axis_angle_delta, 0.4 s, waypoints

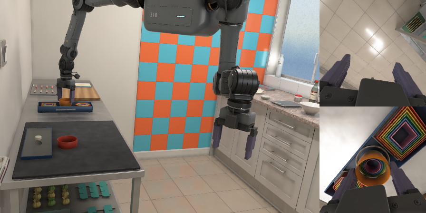R 64 -703 68, 1 0 -100, 33 -95 1, 72. L 274 421 190, 0 0 -100, 0 -100 0, 94. Base. Camera 1080 726 524, -78 -57 -26, -61 79 9

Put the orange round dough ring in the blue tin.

right position: 0.0 0.0 -0.4; gripper: 6.9
base: 0.0 0.0 0.0
